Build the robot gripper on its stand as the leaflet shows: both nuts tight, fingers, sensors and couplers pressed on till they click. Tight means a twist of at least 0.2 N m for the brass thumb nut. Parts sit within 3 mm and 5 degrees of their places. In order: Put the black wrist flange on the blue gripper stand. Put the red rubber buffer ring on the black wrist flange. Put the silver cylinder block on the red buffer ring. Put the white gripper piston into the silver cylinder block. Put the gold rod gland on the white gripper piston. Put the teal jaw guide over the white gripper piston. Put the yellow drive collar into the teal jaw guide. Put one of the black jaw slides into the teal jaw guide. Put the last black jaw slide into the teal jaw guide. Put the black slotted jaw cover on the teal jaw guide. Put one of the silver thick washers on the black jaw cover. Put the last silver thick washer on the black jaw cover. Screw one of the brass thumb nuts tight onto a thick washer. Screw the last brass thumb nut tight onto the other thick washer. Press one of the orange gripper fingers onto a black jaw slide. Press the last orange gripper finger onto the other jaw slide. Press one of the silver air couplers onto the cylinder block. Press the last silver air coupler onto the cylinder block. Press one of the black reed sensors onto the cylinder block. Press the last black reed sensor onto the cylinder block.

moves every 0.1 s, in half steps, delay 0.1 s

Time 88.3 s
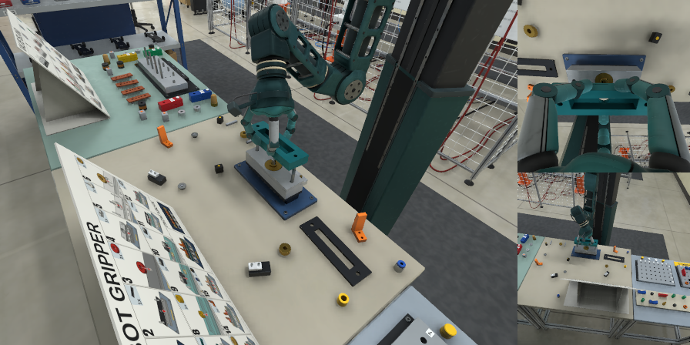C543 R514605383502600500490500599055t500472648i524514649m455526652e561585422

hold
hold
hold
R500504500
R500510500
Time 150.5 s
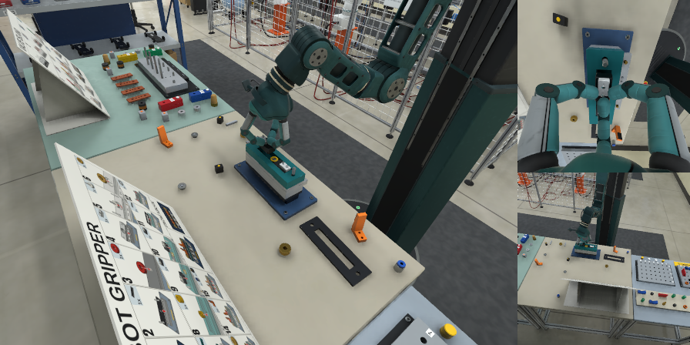C543 R514612391500600500599500515009t500483637i514508637m495503631e588582421

R503508503491498507500i493491493
R502510505490498509500i493491493
R502508505490500509500i493491493
R503508503493500506500i493491493
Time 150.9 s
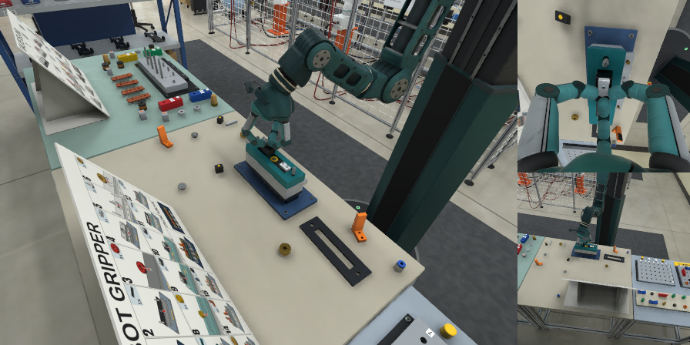C543 R514614391496600494599505516009t500483637i514508637m495503631e593583424

R503508503i493491493
R504506501i493491493
R506504502i493491493
Ri493491493
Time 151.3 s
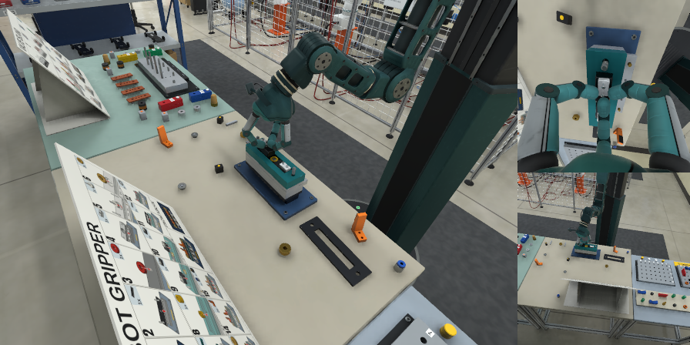C543 R514615392494600492598507516009t500483637i514508637m495503631e594584425

R505502504i493491493
R505502504501500498500i493491493
R503504503502500494500i493491493
R502506501505500493500i493491493
